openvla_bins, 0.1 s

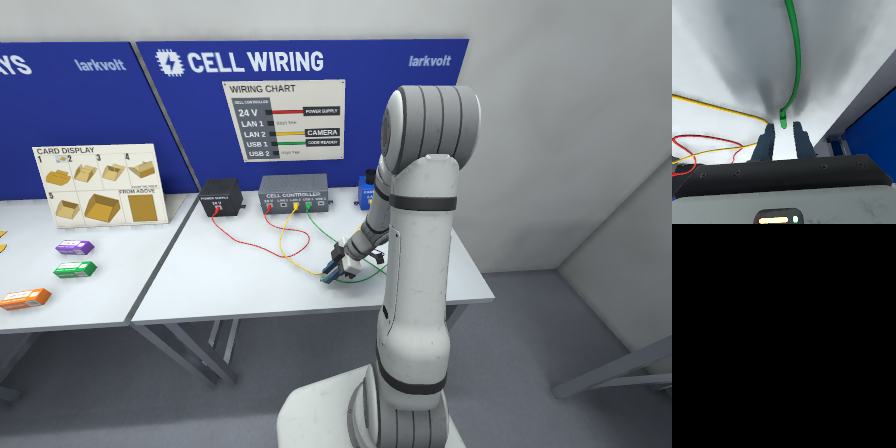R -26 158 748, -61 64 47, 14 67 -73, 26. Base. Head -16 43. Camera 654, 0 -73 -68

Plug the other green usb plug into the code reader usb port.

128 128 128 128 128 128 60 128 128 128 128 128
